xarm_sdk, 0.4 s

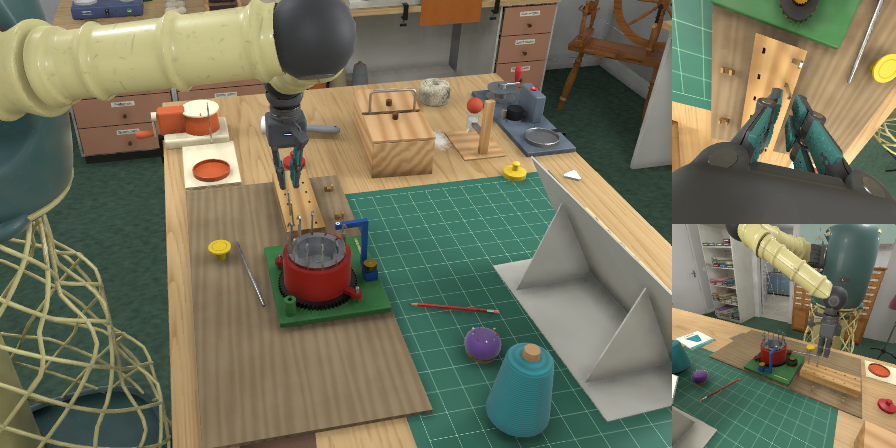R 606 -67 137, 0 0 -100, -98 18 0, 16. Base. Camera 218 -1276 919, 31 75 -58, 92 -38 0
arm.set_servo_cartesian([606.0, -67.5, 136.7, 179.9, -0.2, -100.2])
arm.set_gripper_position(121)
base.move(0.0, 0.0, 0.0)

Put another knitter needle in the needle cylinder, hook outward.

arm.set_servo_cartesian([604.6, -65.8, 116.7, 179.9, -0.2, -100.3])
base.move(0.0, 0.1, 0.0)
